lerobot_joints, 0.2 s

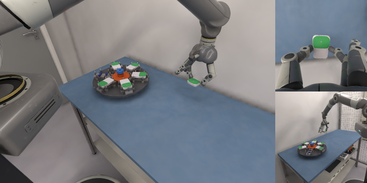R joints 45 63 -11 61 -4 68 -123, 515 -543 147, 2 3 -100, 69 72 3, 48, tips 0 -38 176, 30 102 174, 0 34 178, -30 95 176. Torso joints 941. Base. Camera -147 -376 556, 78 16 -61, 17 -98 -5
{"j1.pos": 45.0, "j2.pos": 63.3, "j3.pos": -11.3, "j4.pos": 60.8, "j5.pos": -4.4, "j6.pos": 68.0, "j7.pos": -122.6, "grip.pos": 32, "thumb_x.pos": 0.0, "thumb_y.pos": -37.7, "thumb_z.pos": 175.9, "index_x.pos": 30.3, "index_y.pos": 101.7, "index_z.pos": 174.2, "middle_x.pos": 0.0, "middle_y.pos": 34.0, "middle_z.pos": 177.7, "ring_x.pos": -30.3, "ring_y.pos": 95.3, "ring_z.pos": 176.3, "t1.pos": 940.7, "forward.pos": 0.0, "left.pos": 0.0, "turn_left.pos": 0.0}

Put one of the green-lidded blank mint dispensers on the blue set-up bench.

{"j1.pos": 47.9, "j2.pos": 69.8, "j3.pos": -9.6, "j4.pos": 54.2, "j5.pos": -5.2, "j6.pos": 67.2, "j7.pos": -127.4, "grip.pos": 22, "thumb_x.pos": 0.0, "thumb_y.pos": -25.2, "thumb_z.pos": 173.1, "index_x.pos": 30.3, "index_y.pos": 107.6, "index_z.pos": 169.8, "middle_x.pos": 0.0, "middle_y.pos": 15.4, "middle_z.pos": 172.9, "ring_x.pos": -30.3, "ring_y.pos": 95.2, "ring_z.pos": 176.4, "t1.pos": 940.6, "forward.pos": 0.0, "left.pos": 0.0, "turn_left.pos": 0.0}
